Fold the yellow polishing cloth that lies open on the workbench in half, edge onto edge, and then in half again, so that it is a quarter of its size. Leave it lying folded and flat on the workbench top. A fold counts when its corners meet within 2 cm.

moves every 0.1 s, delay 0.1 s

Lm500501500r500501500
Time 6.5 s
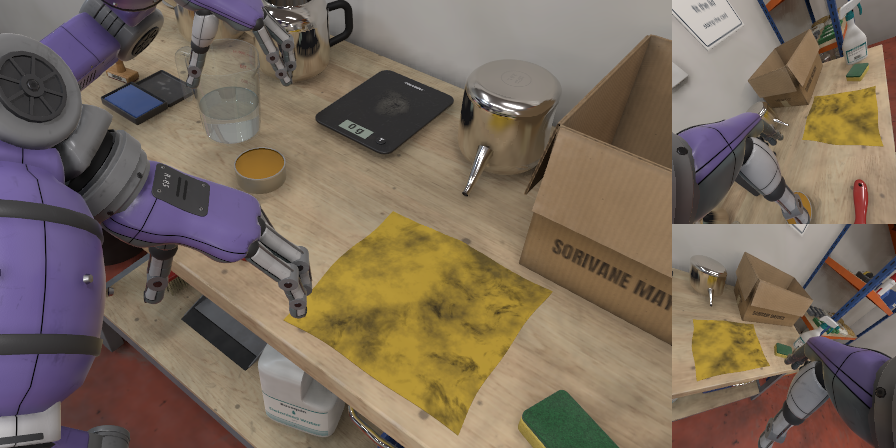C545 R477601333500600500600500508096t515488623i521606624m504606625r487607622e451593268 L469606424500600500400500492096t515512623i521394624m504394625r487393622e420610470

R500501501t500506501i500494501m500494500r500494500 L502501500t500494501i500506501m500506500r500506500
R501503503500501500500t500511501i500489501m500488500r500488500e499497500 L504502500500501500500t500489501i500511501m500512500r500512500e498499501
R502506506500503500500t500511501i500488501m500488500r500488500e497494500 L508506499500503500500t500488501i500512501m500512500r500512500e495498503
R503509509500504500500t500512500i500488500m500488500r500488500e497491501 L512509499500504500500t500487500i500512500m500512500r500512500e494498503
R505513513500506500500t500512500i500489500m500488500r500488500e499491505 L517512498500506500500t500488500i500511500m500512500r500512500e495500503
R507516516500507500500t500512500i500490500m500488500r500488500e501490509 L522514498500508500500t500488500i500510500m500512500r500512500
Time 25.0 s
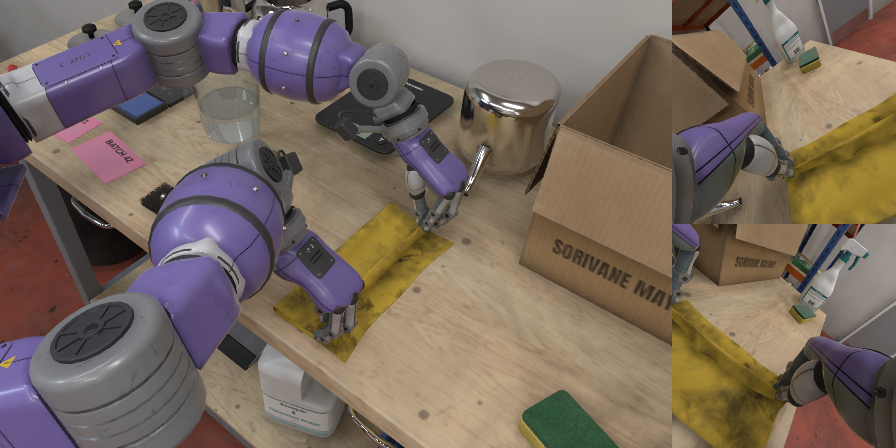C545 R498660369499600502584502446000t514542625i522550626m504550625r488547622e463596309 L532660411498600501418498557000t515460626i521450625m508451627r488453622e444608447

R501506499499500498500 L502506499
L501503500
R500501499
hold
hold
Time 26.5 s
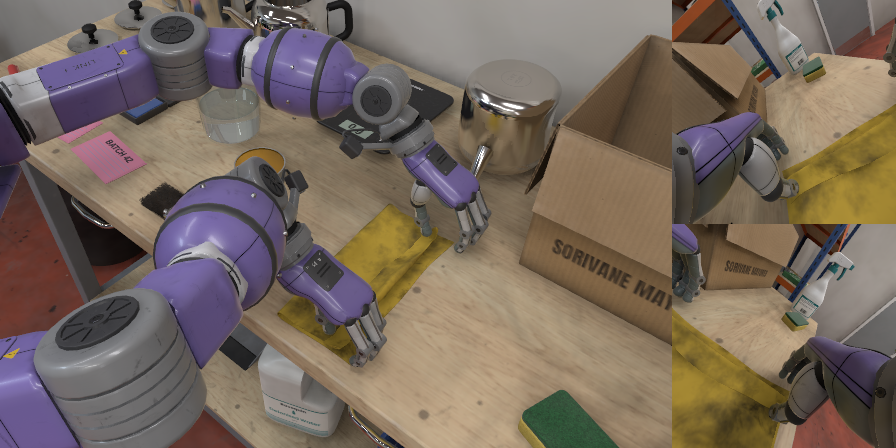C545 R503662365509599495583490445041t515519625i521574626m504575625r487575622e463596310 L538662407509599494420511559040t515481624i521426626m504425625r487425621e445612446

hold
hold
R500498500t500496500i500504500m500504500r500504500 L500497500t500505500i500495500m500495500r500495500
R500495500t500491500i500510500m500510500r500510500 L499495501500501500500t500510500i500489500m500490500r500490500
R498492501501500501500t500490500i500510500m500510500r500510500 L498492502501501501500t500510500m500491500r500490500
R497491502 L496492502501502502500
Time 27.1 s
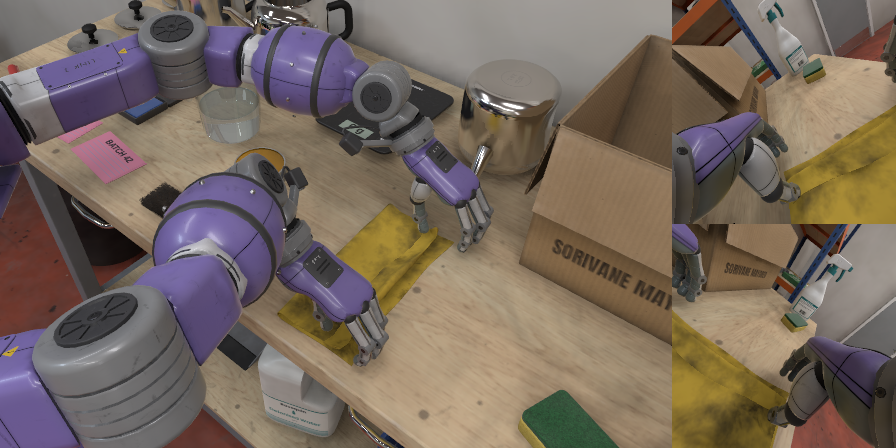C545 R503660365508600495583490445057t515511625i521583626m504583625r487584622e463595310 L537660408508600494420510560057t515489625i521417626m504417626r487416621e445611446

R498494505502500502500 L492494500502502502500
R499498509502499503500 L487498499502502502500
R500501513502499504500 L483500499502501503500
R500501515502499504500 L481501499502501503500
R498502513502499503500 L484501500502501503500
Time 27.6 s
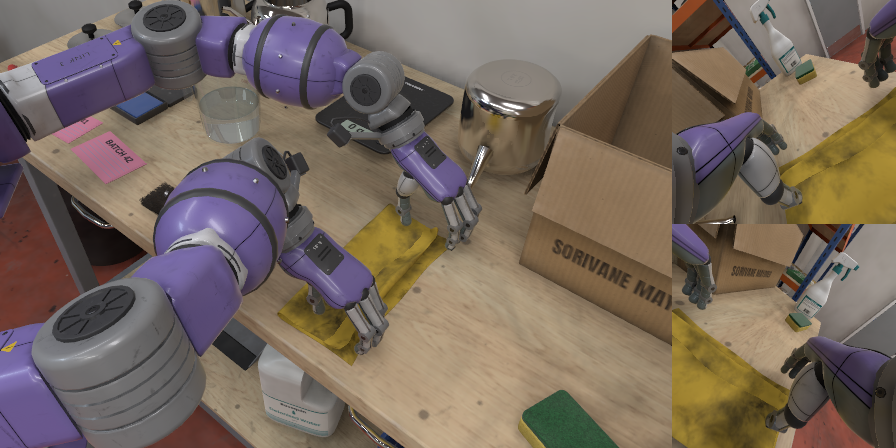C545 R502659370503600498584497446062t515508625i521585626m504586625r487586622e463595312 L531659408504600498422505562061t515492625i521415626m504415625r487414621e442608450

R496502509502500502500 L488502502502501503500
R496503505502500502500 L493504503
R497503502 L496504503501501502500
L499503502
R500501500
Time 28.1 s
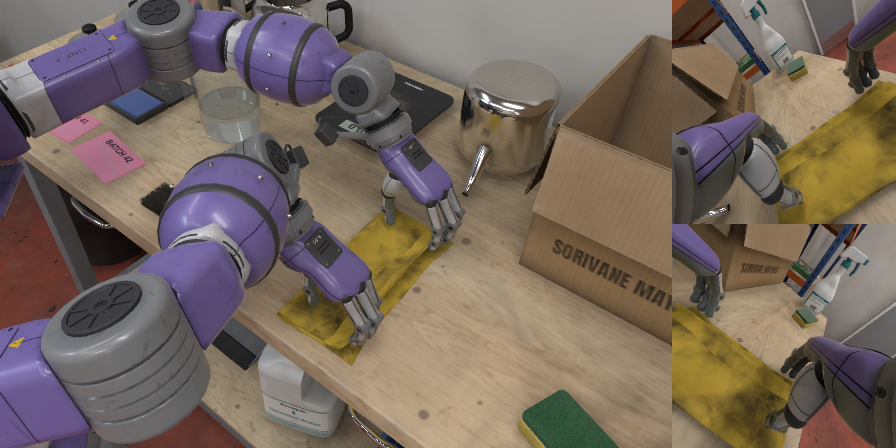C545 R500660373500600501584500446062t515508625i521585626m504586625r487586622e463596314 L527660409500600500422500563061t515492625i521415626m504415625r487414621e440608452

hold
hold
R500501501 L500501500
R500502501 L500502500
R499504500 L500504500
R499506500 L500506500
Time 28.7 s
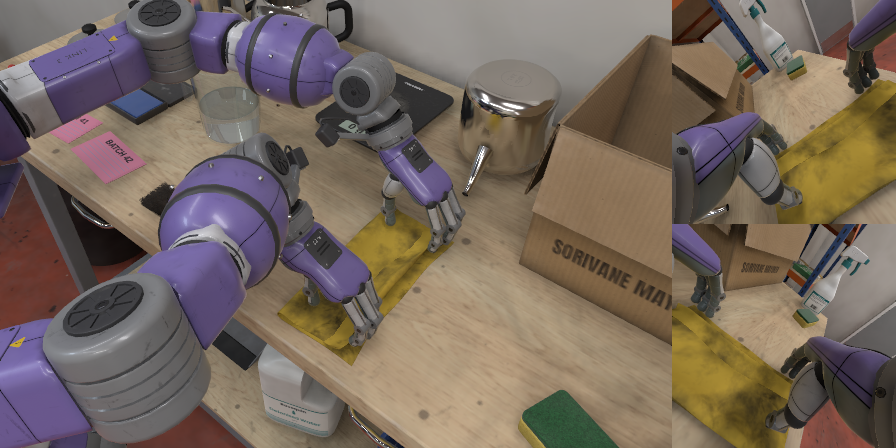C545 R500660373500600501584500446062t515508625i521585626m504586625r487586622e463597314 L527660409500600500422500563061t515492625i521415626m504415625r487414621e440608451

R500507500500500501500 L501507500
R500506500 L501506500501500501500
R500504500 L501504500
R500503499 L500503499
hold
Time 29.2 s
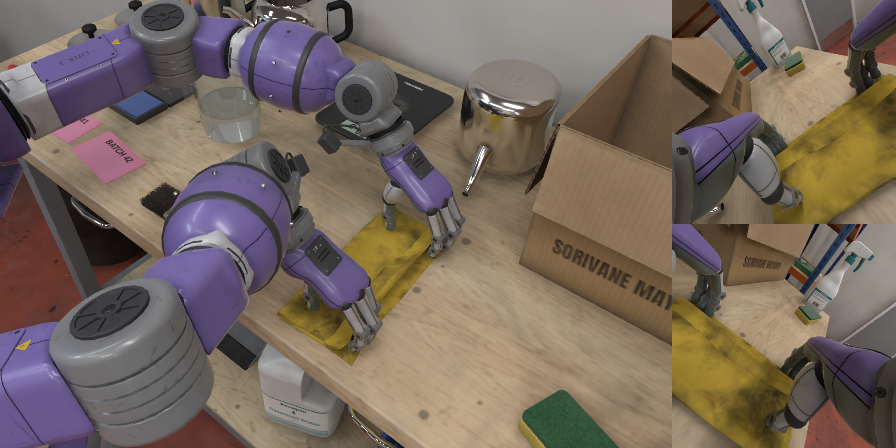C545 R500663373499600501584501446062t515508625i521585626m504586625r487586622e463598314 L527663409499600501422499563061t515492625i521415626m504415625r487414621e441609451

L500501500
R500500500
hold
L500500500t499508500
Lt498508501
Lt498508501
Lt498509500
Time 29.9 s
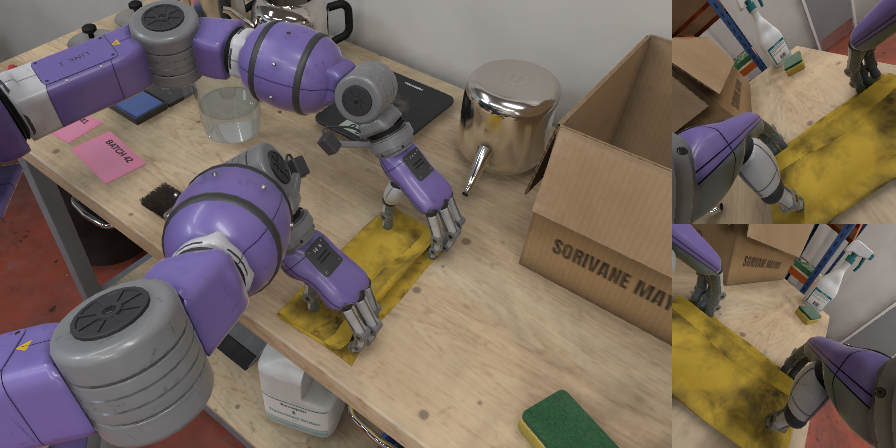C545 R500664373499600501584501446062t515508625i521585626m504586625r487586622e463598314 L527664409499600501422499563070t513500625i521415626m504415625r487414621e441610451

Lt498510498
hold
hold
hold
hold
hold
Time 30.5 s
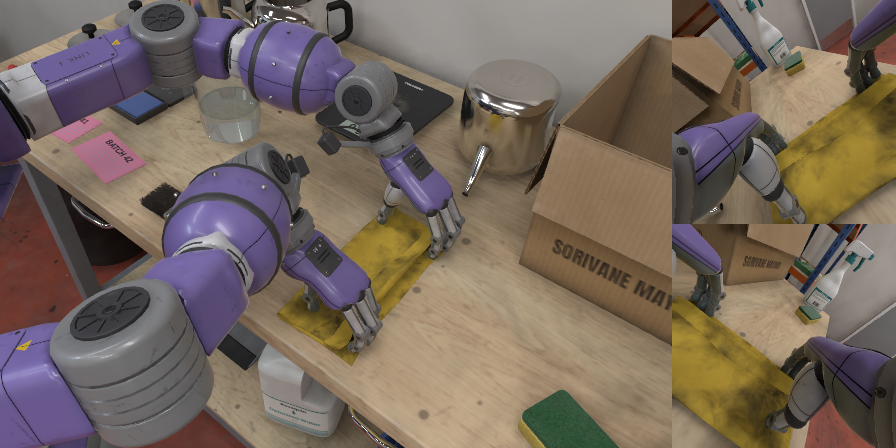C545 R500664373499600501584501446062t515508625i521585626m504586625r487586622e463598314 L527664409499600501422499563080t511510623i521415626m504415625r487414621e441610451

Lt504492501
Lt504487501
Lt503487501
Lt501489500
Lt500492500i500506499m500505499r500506500
R500501501 L499501500499500499500t501482500i500514499m501510499r500509500
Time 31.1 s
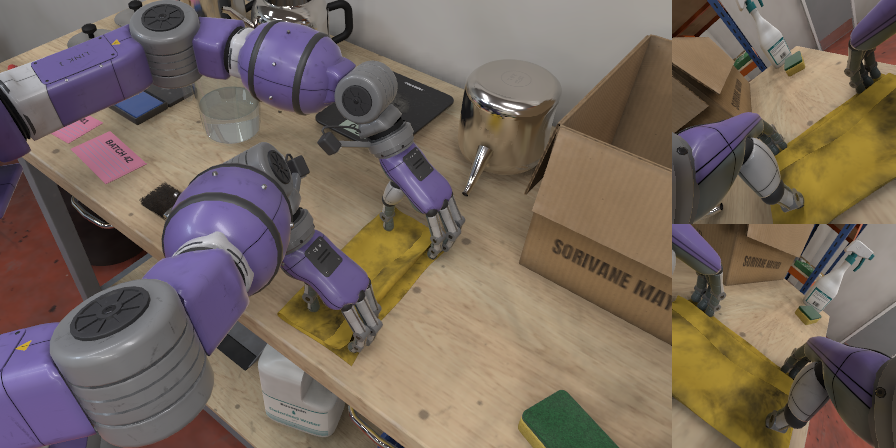C545 R500664373499600501584501446062t515508625i521585626m504586625r487586622e463598314 L527664409499600501422499563061t515492625i521417626m504416625r487415621e441610451

R500502501500500499500 Lt501480498i500516498m501512498r500510500
R499502500 L499502501499500499500t500487499m500510500r500510500
Lt500494499i500507500m500509500r500512500
L500501500t499501500m500508501r500512500
Rm500499500 Lt499502500i500503500r500509500
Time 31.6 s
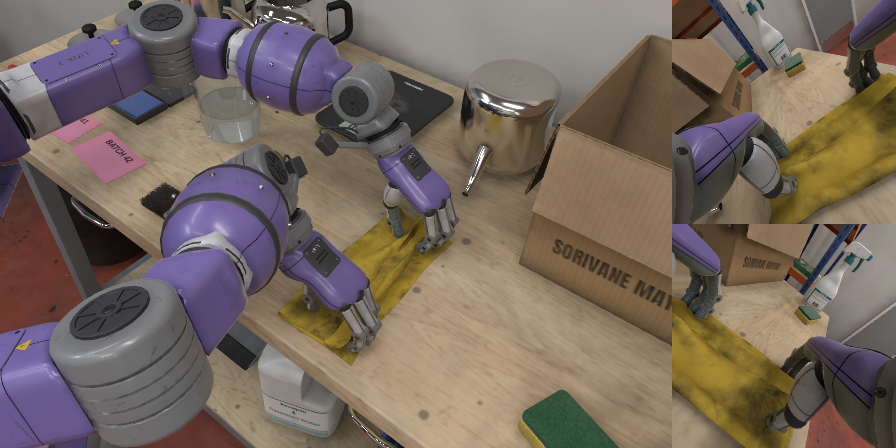C545 R500664373501600501584500446062t515508625i521585626m504586625r487586622e463598314 L527664409501600500422501563027t516476624i521434625m504433625r487434621e440610452

Li500503500m500504500r500507500
Lm500503500r500505500
Lt500502501
Ri500500499 Lm500502500r500502500
Rt499500499 Lr500502500
Rt499493499i500506499m501506500r500506500 Lt500502501i500499501m500499501r500500501
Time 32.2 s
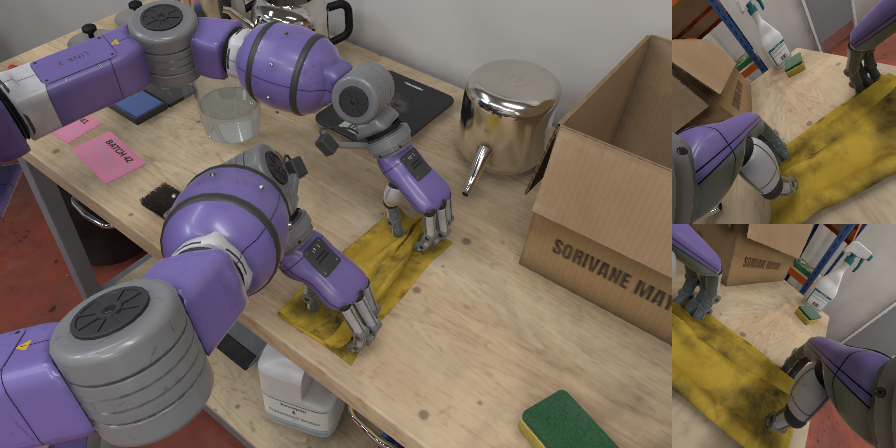C545 R500664373500600501584500446062t515508624i521585625m504586625r487586622e463598314 L527664409501600500422501563024t516477624i521437625m504438625r487442621e440610452

Rt499488499i500509500m501511500r500509500 Lt499508501i500490502m500489502r500489502
Rt500491500m501512500 Lt499515500i500480501m500483501r500479501
Rt501497500m500509500 Lt500517500i500478500m500481500r500476500
R501501500500500500500m500505500 Lt500514499i500485499m500483499
Lt500510499i500490499m500483498r500489499
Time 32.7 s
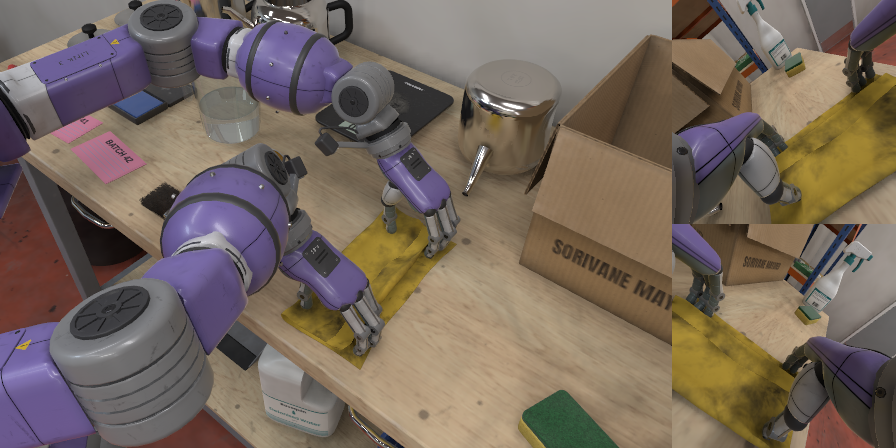C545 R500664373501600501584500446081t515499624i521594625m505597625r487594622e463598314 L527664409501600500422501563061t515493625i521414626m504418626r487417623e440610452

Lt500507499i500494499m500486498r500494499
Rm499501501 Li500499500
Rm499500501 Li500502500m499500500
Rm499499501 Lt500496500m500502501r500503500
Lt500488501i500505500m500505501
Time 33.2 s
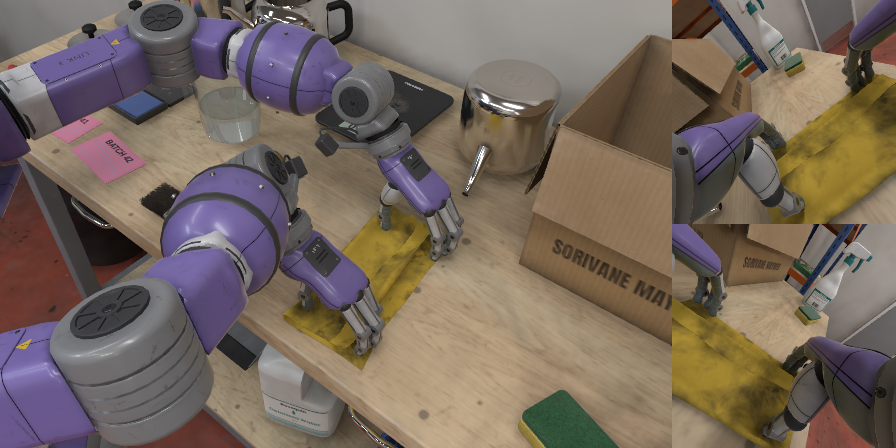C545 R500664373501600500584500446081t515499624i521594625m504598625r487594622e463598314 L527664409501600500422501563075t515499624i521411625m504406624r487411622e440610452

Rm499498500 Lt501482501i500508501m500505501
Rm499498500 Lt501486500i500507500m500505500r500502500
Rm499497500 Lt500492500m500505500r500504500
Li500503499m500505500r500506500
Rm500497500 Li500502500m500505500r500507500
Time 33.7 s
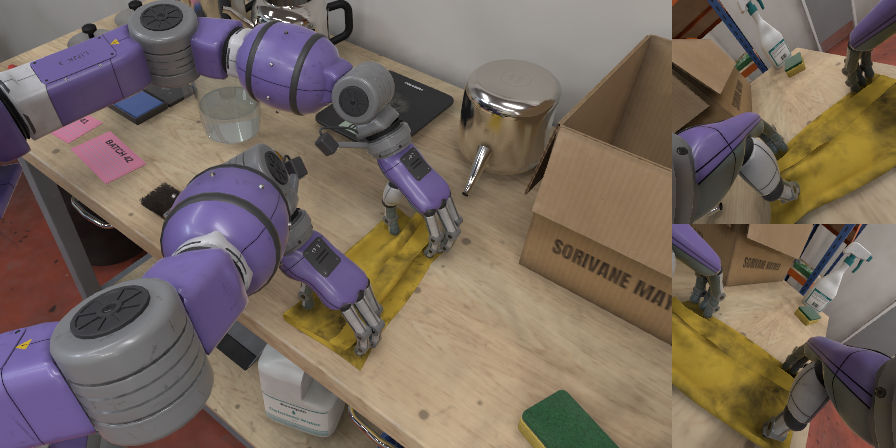C545 R500664373501600500584499446080t515499624i521594625m503596625r487594622e463598314 L527664409501600500422501563051t515483624i521420625m504414625r487418622e440610452

Lt500499500
Li500501500m500502500r500504500
Li500501500m500502500
Rm501498501 Lt499500500r500502500
hold
Lr500501500
hold
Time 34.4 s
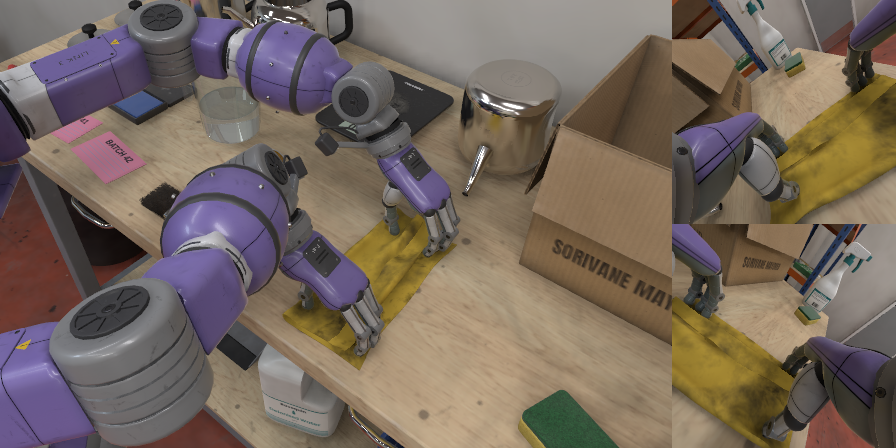C545 R500664373501600500584499446080t515499624i521594625m504594626r487594622e463598314 L527664409501600500422501563048t515483624i521422625m504419625r487425622e440610452

hold
R500496501m500498500 L501496500
R500491501 L501491500
R501487500m500499500 L501486500r500501500
R500487499m500501500 L500486500t500507500i500495500m500498500r500491500
R500492499 L500491500t501512500i500490500m500493500r500487500
Lr500488499
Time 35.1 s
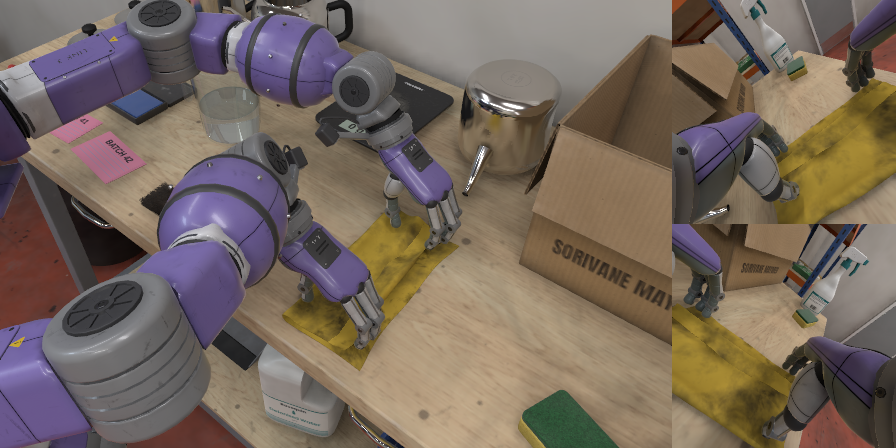C545 R500659373501600501584500446079t515499624i521594625m504593626r487594622e463596314 L527659409501600500422501563053t514487625i521419625m504418625r487420622e440608452

Rm500501500
Lt500502500
Rt500505501i500496501m500497500r500497500 Lt500496500i500503500m500503500r500503500
R501500499t500511501i500490501m500492500r500492500 L501500500t500490500i500509500m500509500r500509500
R502500496t500513500i500488500m500488500r500488500 L504500501t500488500i500512500m500512500r500513500
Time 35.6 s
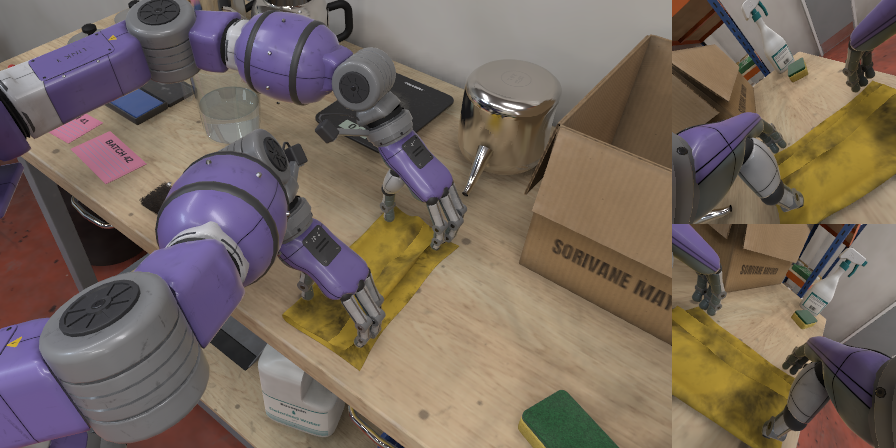C545 R500659373500600501584500446075t515502624i521592626m504592626r487593622e463596313 L527659409501600500422501563063t515492625i521414625m504414625r487414621e440608452

R503499492t500511500i500490500m500488500r500488500 L508500501501499501500t500489500i500512500m500512500r500512500
R503499488501501501500t500510500i500490500m500488500r500488500 L511499502501498501500t500490500i500512500m500512500r500512500
R504500486t499510500i500488500m500487500r500488500 L513498502t500491500i500505500m500505500r500505500
R504500486500501501500t500509500i500489500m500489500r500489500 L513499503501498500500t500497500i500505500m500505500r500504500
R504500490500501501500t500508500m500494500r500495500 L510499502t500497500
